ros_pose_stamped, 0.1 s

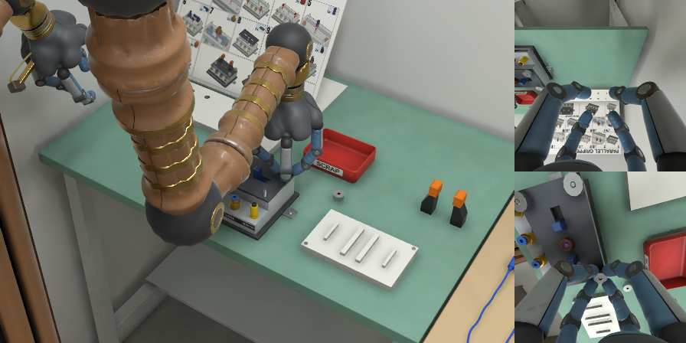R 570 -54 80, 1 0 -100, 64 -77 1, 18, tips 0 -18 178, 19 0 178, -1 19 178, -19 0 177. L 380 304 221, 46 7 -88, -72 61 -33, 50, tips 0 35 179, 35 0 179, 0 -35 179, -34 0 179. Base. Camera -348 -800 1102, 56 50 -66, 67 -74 0
right_pose: {position: {x: 0.5699, y: -0.0544, z: 0.0795}, orientation: {x: 0.941, y: 0.338, z: 0.003, w: 0.002}}
right_gripper: {position: 0.0175}
right_thumb: {thumb_x: 0.0000, thumb_y: -0.0181, thumb_z: 0.1775}
right_index: {index_x: 0.0188, index_y: -0.0001, index_z: 0.1779}
right_middle: {middle_x: -0.0010, middle_y: 0.0190, middle_z: 0.1777}
right_ring: {ring_x: -0.0191, ring_y: 0.0002, ring_z: 0.1774}
left_pose: {position: {x: 0.3803, y: 0.3036, z: 0.2208}, orientation: {x: -0.433, y: 0.869, z: -0.076, w: 0.228}}
left_gripper: {position: 0.0498}
left_thumb: {thumb_x: 0.0000, thumb_y: 0.0348, thumb_z: 0.1792}
left_index: {index_x: 0.0350, index_y: 0.0000, index_z: 0.1789}
left_middle: {middle_x: 0.0000, middle_y: -0.0346, middle_z: 0.1789}
left_ring: {ring_x: -0.0341, ring_y: 0.0000, ring_z: 0.1787}
base: {forward: 0.0000, left: 0.0000, turn_left: 0.000}

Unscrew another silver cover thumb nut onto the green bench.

right_pose: {position: {x: 0.5702, y: -0.0549, z: 0.0807}, orientation: {x: 0.850, y: 0.527, z: 0.003, w: 0.001}}
right_gripper: {position: 0.0028}
right_thumb: {thumb_x: 0.0000, thumb_y: -0.0084, thumb_z: 0.1719}
right_index: {index_x: 0.0035, index_y: -0.0008, index_z: 0.1691}
right_middle: {middle_x: 0.0012, middle_y: 0.0042, middle_z: 0.1697}
right_ring: {ring_x: -0.0052, ring_y: 0.0002, ring_z: 0.1703}
left_pose: {position: {x: 0.3803, y: 0.3039, z: 0.2208}, orientation: {x: -0.433, y: 0.869, z: -0.076, w: 0.228}}
left_gripper: {position: 0.0491}
left_thumb: {thumb_x: 0.0000, thumb_y: 0.0345, thumb_z: 0.1783}
left_index: {index_x: 0.0349, index_y: 0.0000, index_z: 0.1785}
left_middle: {middle_x: 0.0000, middle_y: -0.0344, middle_z: 0.1784}
left_ring: {ring_x: -0.0344, ring_y: 0.0000, ring_z: 0.1784}
base: {forward: 0.0002, left: 0.0000, turn_left: 0.000}
